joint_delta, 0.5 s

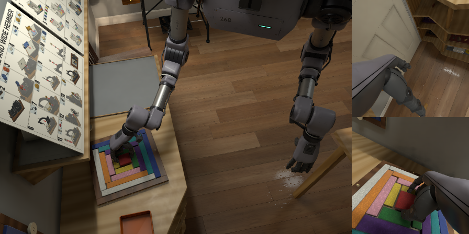R joints -9 6 84 -24 -48 77, 421 -366 838, 19 17 -97, 53 -84 -4, 30, tips 15 15 124, 23 75 126, 5 45 67, -12 42 59, -27 39 54. L joints -32 9 126 6 -80 6, 224 299 916, -38 0 -92, -92 -1 38, 96, tips 15 12 123, 26 -105 124, 5 -106 125, -16 -106 122, -40 -102 103. Torso joints 705. Base. Camera 823 38 1881, -53 -20 -82, -33 95 -3

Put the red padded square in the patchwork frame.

R500499496499502502503t500498500i500502500m500500500r500500500l500500500
